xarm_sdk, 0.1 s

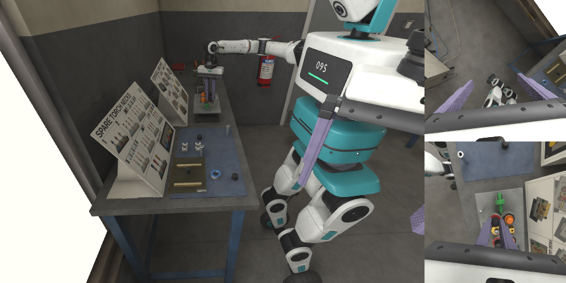R 410 -477 113, 0 0 -100, 94 -34 0, 22. L 306 378 323, 0 0 -100, 76 -65 0, 128. Base. Camera 532 523 542, -11 -80 -59, -99 13 1
right.set_servo_cartesian([409.9, -476.8, 112.7, 179.7, 0.0, 70.1])
right.set_gripper_position(146)
left.set_servo_cartesian([306.1, 377.8, 322.7, 180.0, -0.1, 49.3])
left.set_gripper_position(850)
base.move(0.0, 0.0, 0.0)

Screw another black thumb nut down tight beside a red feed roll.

right.set_servo_cartesian([411.0, -476.5, 111.7, 180.0, -0.1, 44.1])
right.set_gripper_position(94)
left.set_servo_cartesian([306.3, 377.6, 322.7, 180.0, -0.2, 49.2])
